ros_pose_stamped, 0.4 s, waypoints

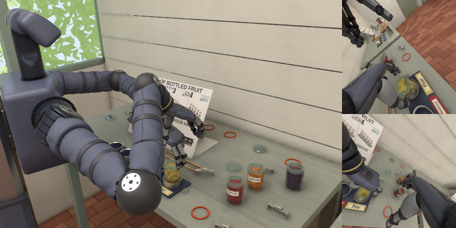R 405 -285 242, 0 0 -100, 100 0 0, 96, tips 15 -12 123, 21 106 124, 4 106 125, -13 107 122, -28 104 102. L 416 -184 105, 0 0 -100, -26 97 0, 78, tips 15 0 124, 24 -93 125, 6 -93 125, -10 -40 66, -21 -39 59. Base. Camera -20 -1044 700, 42 81 -40, 87 -48 -6
right_pose: {position: {x: 0.4052, y: -0.2849, z: 0.2421}, orientation: {x: -0.707, y: -0.707, z: 0.000, w: 0.001}}
right_gripper: {position: 0.0960}
right_thumb: {thumb_x: 0.0149, thumb_y: -0.0120, thumb_z: 0.1231}
right_index: {index_x: 0.0211, index_y: 0.1056, index_z: 0.1242}
right_middle: {middle_x: 0.0039, middle_y: 0.1063, middle_z: 0.1253}
right_ring: {ring_x: -0.0126, ring_y: 0.1067, ring_z: 0.1216}
right_little: {little_x: -0.0282, little_y: 0.1043, little_z: 0.1022}
left_pose: {position: {x: 0.4156, y: -0.1842, z: 0.1047}, orientation: {x: -0.132, y: 0.991, z: -0.002, w: 0.002}}
left_gripper: {position: 0.0779}
left_thumb: {thumb_x: 0.0146, thumb_y: -0.0002, thumb_z: 0.1244}
left_index: {index_x: 0.0240, index_y: -0.0930, index_z: 0.1254}
left_middle: {middle_x: 0.0059, middle_y: -0.0932, middle_z: 0.1254}
left_ring: {ring_x: -0.0099, ring_y: -0.0402, ring_z: 0.0660}
left_little: {little_x: -0.0211, little_y: -0.0393, little_z: 0.0594}
base: {forward: 0.0000, left: 0.0000, turn_left: 0.000}

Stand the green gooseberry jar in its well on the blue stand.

right_pose: {position: {x: 0.4048, y: -0.2844, z: 0.2425}, orientation: {x: -0.707, y: -0.707, z: 0.000, w: 0.000}}
left_pose: {position: {x: 0.4082, y: -0.1039, z: 0.1398}, orientation: {x: -0.180, y: 0.984, z: 0.001, w: 0.001}}
left_gripper: {position: 0.0786}
left_thumb: {thumb_x: 0.0147, thumb_y: 0.0005, thumb_z: 0.1244}
left_index: {index_x: 0.0240, index_y: -0.0934, index_z: 0.1254}
left_middle: {middle_x: 0.0058, middle_y: -0.0937, middle_z: 0.1254}
left_ring: {ring_x: -0.0100, ring_y: -0.0402, ring_z: 0.0658}
left_little: {little_x: -0.0208, little_y: -0.0393, little_z: 0.0594}
